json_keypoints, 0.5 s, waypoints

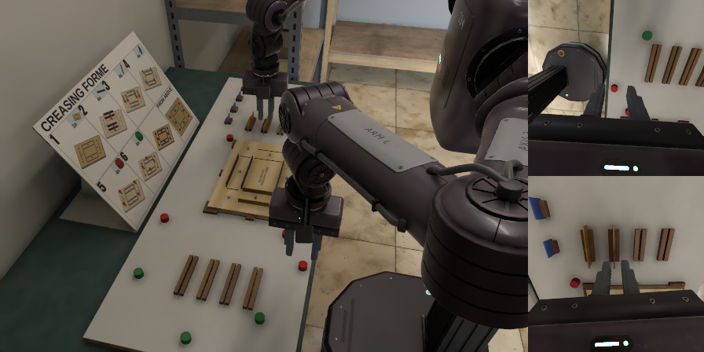R 505 -198 70, 0 0 -100, -100 -7 0, 15. L 334 277 137, 0 0 -100, 100 0 0, 32. Base. Camera 295 738 733, 16 -72 -68, -98 -22 0
{"right": {"points": [505.3, -198.4, 190.3, 522.6, -196.9, 70.3, 487.5, -199.6, 70.3]}, "left": {"points": [334.0, 277.3, 257.0, 360.2, 277.5, 137.0, 308.0, 277.5, 137.0]}, "base": [0.0, 0.0, 0.000]}

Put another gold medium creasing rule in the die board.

{"right": {"points": [508.6, -217.7, 169.0, 525.7, -217.4, 48.9, 490.5, -217.4, 49.1]}, "left": {"points": [334.2, 277.1, 256.9, 360.4, 277.2, 136.9, 308.1, 277.3, 136.9]}, "base": [0.0, -0.1, 0.000]}
